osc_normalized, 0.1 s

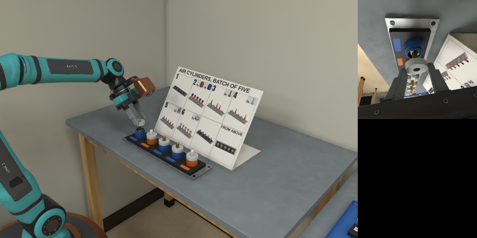R 479 73 94, 36 -45 -82, 78 63 0, 41. Base. Camera 161 -1068 664, 36 83 -43, 92 -39 1

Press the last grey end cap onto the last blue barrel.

[0.000, 0.000, -0.037, 0.000, 0.000, 0.000, 0.42, 0.000, 0.000, 0.000]
